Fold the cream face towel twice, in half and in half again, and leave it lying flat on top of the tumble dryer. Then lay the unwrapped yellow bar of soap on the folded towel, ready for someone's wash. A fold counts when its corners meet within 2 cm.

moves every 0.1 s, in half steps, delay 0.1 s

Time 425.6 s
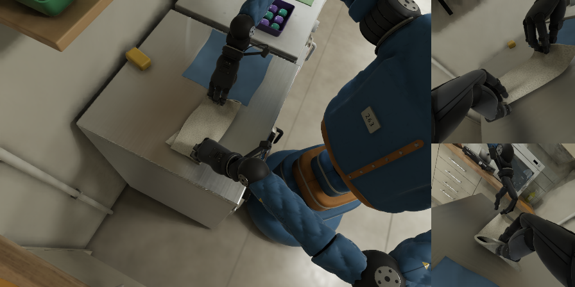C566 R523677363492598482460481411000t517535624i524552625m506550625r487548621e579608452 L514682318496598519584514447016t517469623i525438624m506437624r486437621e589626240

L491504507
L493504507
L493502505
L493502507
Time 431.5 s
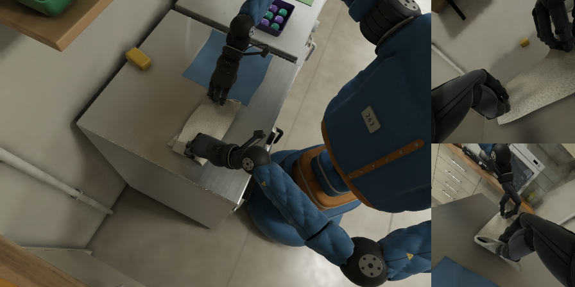C566 R523677363492598482460481411000t517535624i524552625m506550625r487548621e578608452 L507682321478597513588526460008t517466624i525442625m506442625r486442621e590634245

L483476510493512493500t500515499i502483500m500484500r499486500
L481476510493512493500t500516500i502482500m500482500r499484500
L483478508493510493500t500513500i501486500m500486500
L487482507493510493500r499490500
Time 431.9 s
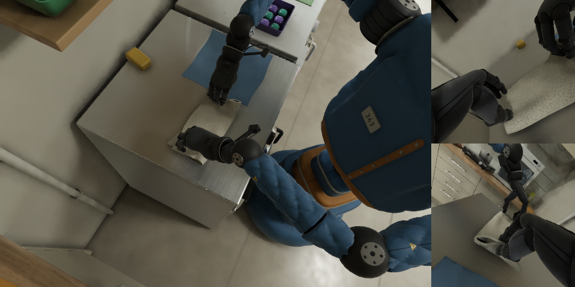C566 R523677363492598482460481411000t517535624i524552625m506550625r487548621e579608452 L503677323485598510585518451048t517485624i527421625m506421625r485423621e586626252

L496488504t500504500
L500494500
L502496498500500500500
hold
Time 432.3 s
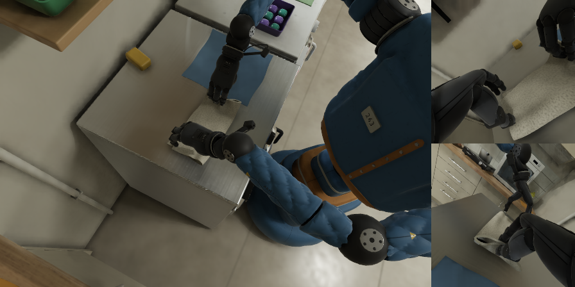C566 R523677363492598482460481411000t517535624i524552625m506550625r487548621e578608452 L502675324488599507584514447059t517491624i527416625m506416625r484416621e585624255

hold
hold
hold
L505502494498504498500t500505500i500495500m500495500r499495500
L507510493496508496500t500507500i501493500m500492500r499492500
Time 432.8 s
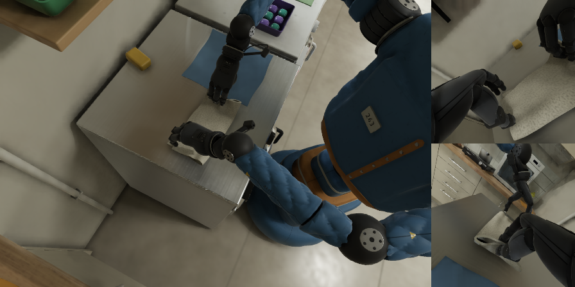C566 R523677363492598482460481411000t517535624i524552625m506550625r487548621e579608452 L502675323489599507583513446061t517492624i527415625m506415625r484415621e585624255

L507512491495510493500
L507512491495510493500
L507512491495508493500
L507512493497508494500t500501500
